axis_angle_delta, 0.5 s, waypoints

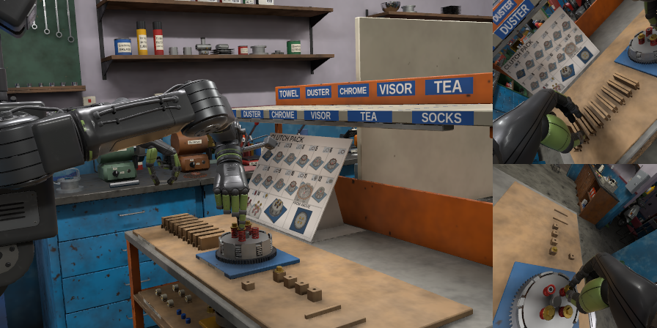R 498 -65 111, 0 0 -100, -42 -91 0, 0, tips 16 37 124, 17 56 125, 7 45 63, -10 43 56, -22 41 51. L 448 284 172, -2 -1 -100, -97 25 2, 21, tips 15 -29 125, 24 -65 126, 6 -64 125, -10 -41 66, -21 -39 59. Base. Camera -30 -1052 398, 48 87 -14, 87 -49 -5

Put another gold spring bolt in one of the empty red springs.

right position: 0.2 -0.1 0.0; rotation: -0.01 0.01 1.00 35.4; gripper: 0.7; thumb: 0.0 -0.6 0.1; index: 0.0 0.5 0.1; middle: 0.0 0.0 0.1; ring: 0.0 0.0 0.0; little: 0.0 0.0 0.0
left position: 0.1 0.0 0.0; thumb: 0.0 0.0 0.0; index: 0.0 0.1 0.0; middle: 0.0 0.0 0.0; ring: 0.0 0.0 0.0; little: 0.0 0.0 0.0
base: 0.0 0.0 0.0
